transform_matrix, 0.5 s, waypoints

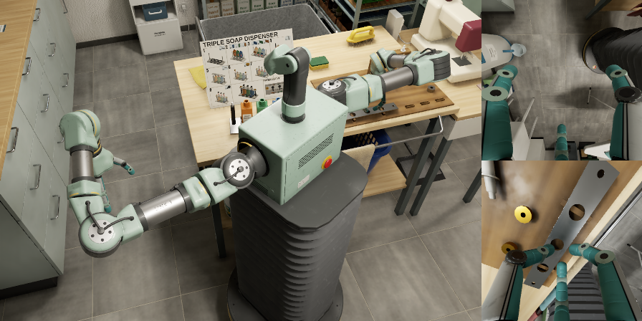R 122 -639 60, 0 0 -100, -87 49 0, 28, tips 0 -22 147, 19 11 147, -19 11 146. L 319 465 316, 0 0 -100, 0 -100 0, 142, tips 0 82 147, 71 -41 147, -71 -41 147. Base. Camera -521 663 1231, 51 -44 -74, -68 -73 -4
right matrix: -0.488 -0.873 -0.002 0.122 -0.873 0.488 -0.002 -0.639 0.002 0.001 -1.000 0.060; gripper: 0.028; thumb: 0.000 -0.022 0.147; index: 0.019 0.011 0.147; middle: -0.019 0.011 0.146
left matrix: 1.000 0.001 -0.002 0.319 0.001 -1.000 0.001 0.465 -0.002 -0.001 -1.000 0.316; gripper: 0.142; thumb: 0.000 0.082 0.147; index: 0.071 -0.041 0.147; middle: -0.071 -0.041 0.147
base: 0.000 0.000 0.000

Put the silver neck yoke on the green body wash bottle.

right matrix: -0.484 -0.875 0.004 0.120 -0.875 0.484 0.000 -0.637 -0.002 -0.004 -1.000 0.025; gripper: 0.079; thumb: 0.000 -0.048 0.147; index: 0.041 0.024 0.147; middle: -0.041 0.024 0.146
left matrix: 1.000 0.001 -0.001 0.319 0.001 -1.000 0.001 0.466 -0.001 -0.001 -1.000 0.316
